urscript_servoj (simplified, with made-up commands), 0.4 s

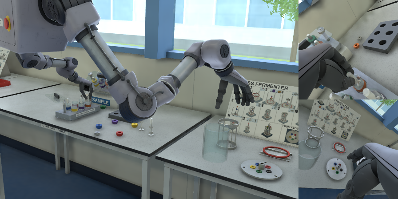R joints 18 28 105 24 -85 11, 551 -419 1104, 0 0 -100, 100 -9 0, 96, tips 15 -12 123, 26 105 124, 5 106 125, -16 106 122, -40 102 103. L joints 12 42 60 73 -44 -42, 501 585 903, 13 -6 -99, -98 12 -14, 2, tips 15 -36 124, 21 -57 126, 5 -50 123, -12 -43 56, -28 -40 51. Torso joints 609. Base. Camera -370 -1117 1425, 60 76 -27, 79 -61 3
right: servoj([0.3205, 0.4963, 1.8287, 0.4192, -1.4840, 0.1976])
right: rq_move(0)
right: set_thumb([0.015, -0.012, 0.123])
right: set_index([0.026, 0.105, 0.124])
right: set_middle([0.005, 0.106, 0.125])
right: set_ring([-0.016, 0.106, 0.122])
right: set_little([-0.040, 0.102, 0.103])
left: servoj([0.2153, 0.7398, 1.0465, 1.2738, -0.7595, -0.7346])
left: rq_move(249)
left: set_thumb([0.015, -0.036, 0.124])
left: set_index([0.021, -0.057, 0.126])
left: set_middle([0.005, -0.050, 0.123])
left: set_ring([-0.012, -0.043, 0.056])
left: set_little([-0.028, -0.040, 0.051])
set_torso([0.609])
set_base([0.000, 0.000, 0.0000])

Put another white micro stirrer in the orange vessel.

right: servoj([0.3202, 0.4976, 1.8289, 0.4207, -1.4838, 0.1982])
left: servoj([0.2149, 0.7375, 1.0459, 1.2697, -0.7566, -0.7341])
left: rq_move(244)
left: set_thumb([0.015, -0.035, 0.124])
left: set_index([0.021, -0.058, 0.126])
left: set_middle([0.005, -0.051, 0.123])
set_base([0.000, 0.000, 0.0002])
